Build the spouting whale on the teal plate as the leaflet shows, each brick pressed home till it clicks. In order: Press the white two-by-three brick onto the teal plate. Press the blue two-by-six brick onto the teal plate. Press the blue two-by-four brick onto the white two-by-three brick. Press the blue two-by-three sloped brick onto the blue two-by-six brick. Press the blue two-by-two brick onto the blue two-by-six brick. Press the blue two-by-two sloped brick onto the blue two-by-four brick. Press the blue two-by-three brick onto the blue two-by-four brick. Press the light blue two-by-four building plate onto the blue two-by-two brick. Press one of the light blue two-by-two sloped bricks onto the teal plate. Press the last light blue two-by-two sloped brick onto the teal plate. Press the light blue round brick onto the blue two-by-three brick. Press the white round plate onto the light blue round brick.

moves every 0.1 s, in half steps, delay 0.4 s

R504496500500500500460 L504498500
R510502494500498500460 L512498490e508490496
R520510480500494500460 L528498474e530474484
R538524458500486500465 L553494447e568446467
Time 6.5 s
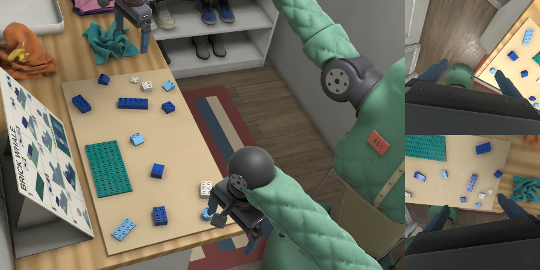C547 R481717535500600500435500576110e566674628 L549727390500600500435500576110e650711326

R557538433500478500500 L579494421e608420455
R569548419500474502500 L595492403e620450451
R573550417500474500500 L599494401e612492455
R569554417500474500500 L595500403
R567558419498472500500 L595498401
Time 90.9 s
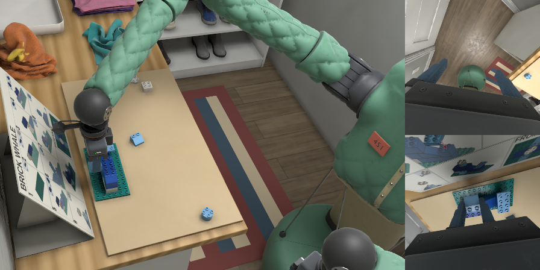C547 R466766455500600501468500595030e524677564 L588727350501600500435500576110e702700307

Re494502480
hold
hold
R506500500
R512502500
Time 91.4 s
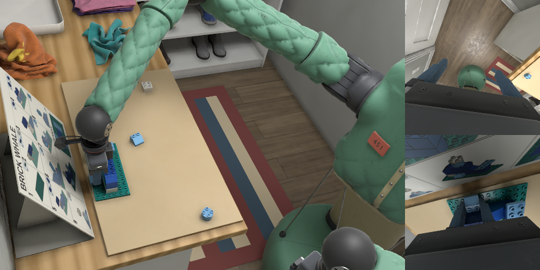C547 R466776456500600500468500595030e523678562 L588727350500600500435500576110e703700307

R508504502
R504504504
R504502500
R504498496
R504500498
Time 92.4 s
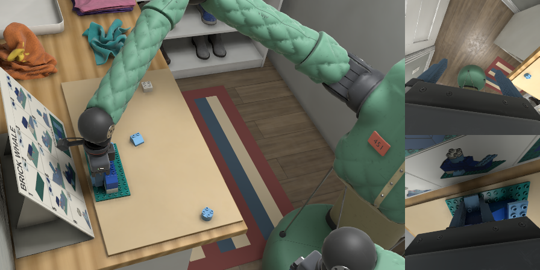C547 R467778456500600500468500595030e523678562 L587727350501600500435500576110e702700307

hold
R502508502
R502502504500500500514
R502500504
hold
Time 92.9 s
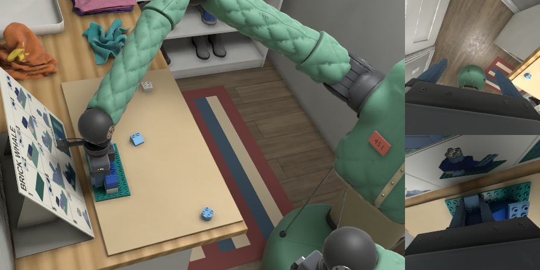C547 R467779456500600500468500595030e522679562 L588727350500600500435500576110e702700307

hold
R504490500500500500506
R504468498
R502444498
R504418500
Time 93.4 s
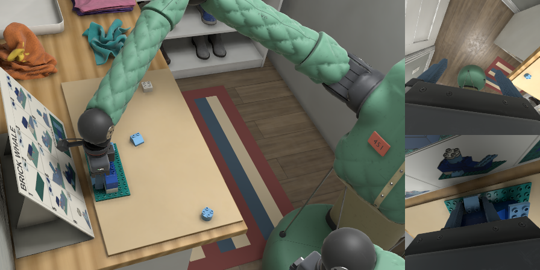C547 R467779456500600500468500595044e523679562 L587727350501600500435500576110e702700307

R508408506500504500500
R518438524500522500500
R528476548500540500500
R541498574500560500500e517508558
R551496591500576500500e527510580
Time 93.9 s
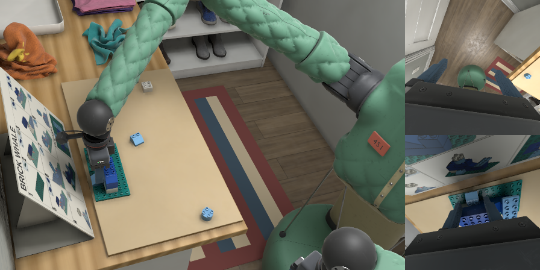C547 R467766456500600500468500595050e525673565 L587727350501600500435500576110e703700307

R557496601500584500500e533518592
R557498599500584500500e535526592
R553518595502582498500e529540582
R551540590502576498500
R541548570500560498500
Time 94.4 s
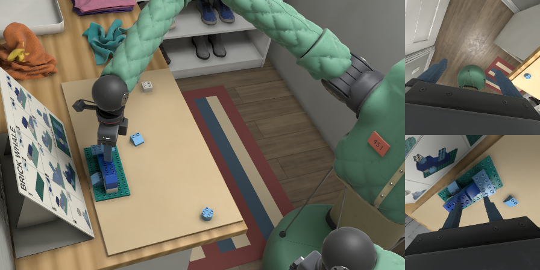C547 R477761474500600500520501598050e534674588 L587727350501600500435500576110e702700307

R528540546500540500500
R514520522502520500500
R508504508
hold
hold
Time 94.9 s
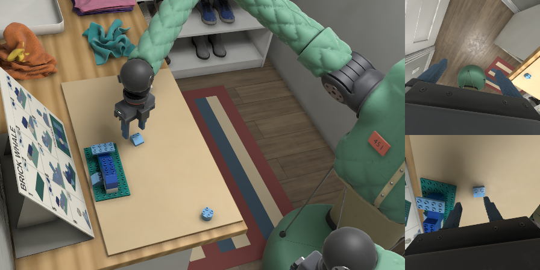C547 R489770496500600499575501566050e542688609 L587727350501600500435500576110e703701307

R502514502500498500500
R504530504
R506534502500498500500
R504528500
R504516500
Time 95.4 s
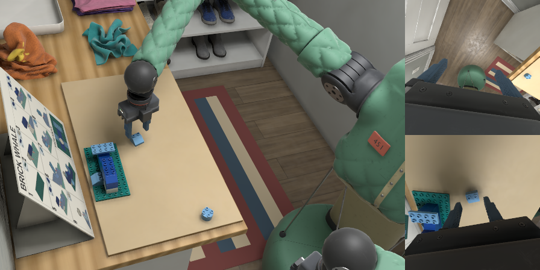C547 R490772497500600500579500561050e542689610 L587727350501600500435500576110e702701307

R504504500
hold
hold
R502496502500500500460
R502496502500500500460
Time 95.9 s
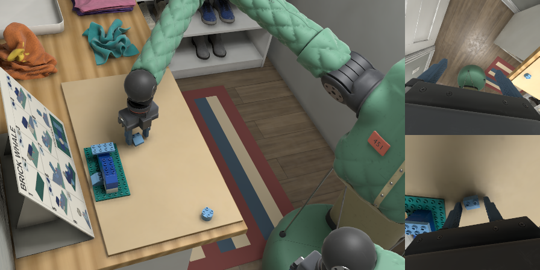C547 R491780498500600500578500562050e541690609 L587727350501600500435500576110e703701307

R502496502500500500460
R502496500500500500460
R504496500500500500490
R504496500500500500490
R502492502500500500490
R502468502
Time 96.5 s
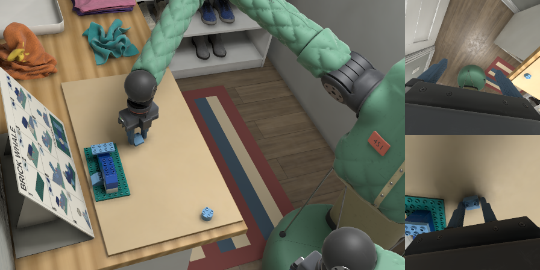C547 R491780498501600500578500562031e541690609 L587727350501600500435500576110e703701307

R504448502
R504460500
R502484500
hold
hold
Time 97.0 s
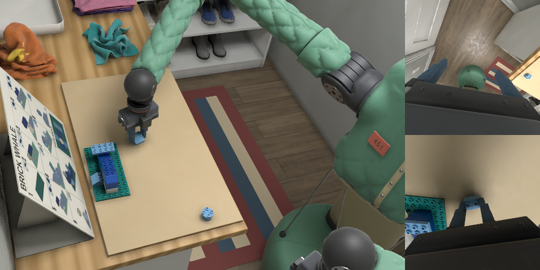C547 R491776498501600499578500562030e543690611 L587727350501600500435500576110e703701307

hold
hold
R506496502
hold
hold
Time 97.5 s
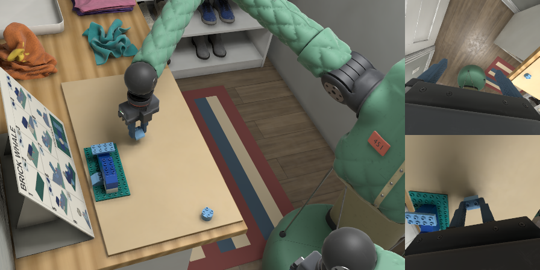C547 R491773498501600500578500562030e543689610 L587727350501600500435500576110e702701307

hold
R500496480500482502500
R496496454500458502500e469458436
R487494420500426500500e455444402
R483494396500402500500e447446380
R481494384500392500500e447456371
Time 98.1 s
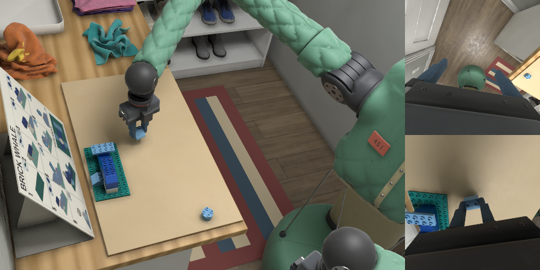C547 R491773498501600500577500563030e542688609 L587727350501600500435500576110e703701307

R481498386498390500500e451474374
R483506410498410500500e459494398
R485514438498438502500
R492512468498466502500
hold
